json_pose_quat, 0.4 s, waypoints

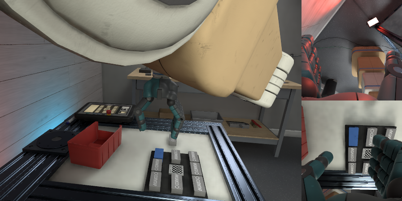R 418 -642 998, 0 0 -100, -70 -72 0, 88, tips 0 -58 180, 43 56 184, 14 56 184, -14 56 184, -43 56 184. L 651 242 946, 0 0 -100, 0 -100 0, 156, tips 0 97 180, 43 -93 183, 14 -93 183, -14 -93 183, -43 -93 183. Camera -61 -206 1292, 74 -61 -30, -63 -78 4
{"right": {"position": [0.418, -0.642, 0.998], "rotation": [0.003, 0.927, -0.375, 0.000], "gripper": 0.088, "thumb": [0.000, -0.058, 0.180], "index": [0.043, 0.056, 0.184], "middle": [0.014, 0.056, 0.184], "ring": [-0.014, 0.056, 0.184], "little": [-0.043, 0.056, 0.184]}, "left": {"position": [0.651, 0.242, 0.946], "rotation": [0.001, -1.000, 0.000, 0.001], "gripper": 0.156, "thumb": [0.000, 0.097, 0.180], "index": [0.043, -0.093, 0.183], "middle": [0.014, -0.093, 0.183], "ring": [-0.014, -0.093, 0.183], "little": [-0.043, -0.093, 0.183]}}

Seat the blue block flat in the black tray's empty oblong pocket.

{"right": {"position": [0.419, -0.642, 0.997], "rotation": [-0.002, 0.927, -0.375, -0.003], "gripper": 0.089}, "left": {"position": [0.652, 0.241, 0.946]}}
